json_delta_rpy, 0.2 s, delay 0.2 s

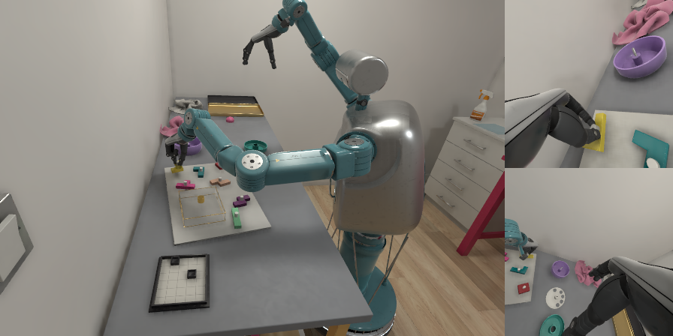R 543 16 407, 0 0 -100, 100 0 0, 96, tips 15 -12 123, 21 106 124, 4 106 125. L 734 288 61, 0 0 -100, -100 0 0, 0, tips 15 -36 125, 16 -58 126, 6 -44 69. Camera 127 1035 584, 32 -81 -50, -91 -41 7

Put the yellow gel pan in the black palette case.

{"left": {"position": {"x": -17.1, "y": 19.0, "z": 21.3}, "rotation": {"roll": -0.1, "pitch": -0.4, "yaw": 4.7}}}
